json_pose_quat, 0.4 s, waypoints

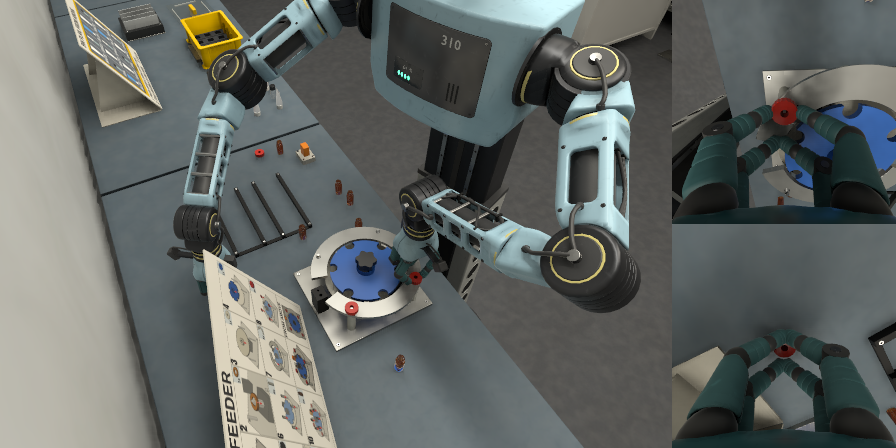R 528 -197 877, 0 1 -100, -82 -57 -1, 0, tips 19 -2 130, 19 6 131, -19 3 130, -19 -5 130. L 236 100 941, -1 -1 -100, 94 -35 -1, 20, tips 19 19 130, 19 -18 131, -19 -9 129, -19 0 128. Base. Camera 742 396 1753, -46 -47 -76, -70 71 -2
{"right": {"position": [0.528, -0.197, 0.877], "rotation": [0.004, -0.885, 0.466, 0.001], "gripper": 0.000, "thumb": [0.019, -0.002, 0.130], "index": [0.019, 0.006, 0.131], "middle": [-0.019, 0.003, 0.130], "ring": [-0.019, -0.005, 0.130]}, "left": {"position": [0.236, 0.100, 0.941], "rotation": [0.000, 0.821, 0.571, -0.005], "gripper": 0.020, "thumb": [0.019, 0.019, 0.130], "index": [0.019, -0.018, 0.131], "middle": [-0.019, -0.009, 0.129], "ring": [-0.019, 0.000, 0.128]}, "base": [0.000, 0.000, 0.000]}

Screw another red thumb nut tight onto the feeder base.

{"right": {"thumb": [0.019, 0.004, 0.127], "index": [0.019, -0.006, 0.125], "middle": [-0.019, -0.007, 0.125], "ring": [-0.019, 0.006, 0.125]}, "left": {"position": [0.236, 0.100, 0.942], "rotation": [0.001, 0.848, 0.529, -0.003], "gripper": 0.005, "thumb": [0.018, -0.004, 0.120], "index": [0.021, 0.018, 0.110], "middle": [-0.019, 0.020, 0.110], "ring": [-0.019, -0.026, 0.108]}}
